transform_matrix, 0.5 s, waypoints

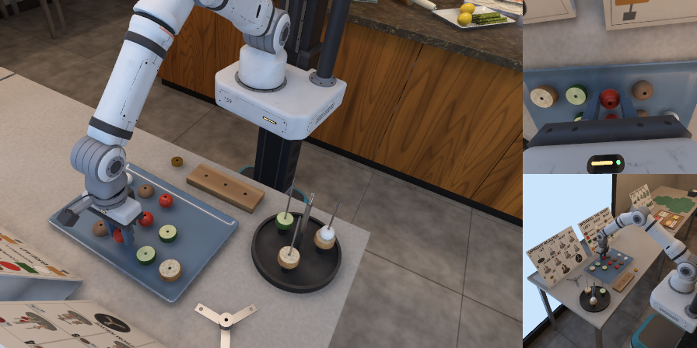R 685 73 40, 0 0 -100, 11 -99 0, 34. Base. Camera 931 534 708, -63 -35 -70, -57 82 10
matrix: 0.994 0.107 0.001 0.685 0.107 -0.994 0.003 0.073 0.002 -0.002 -1.000 0.040; gripper: 0.034
base: 0.000 0.000 0.000

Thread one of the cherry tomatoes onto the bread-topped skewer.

matrix: 0.994 0.106 0.000 0.662 0.106 -0.994 0.001 0.116 0.000 -0.001 -1.000 0.118; gripper: 0.030
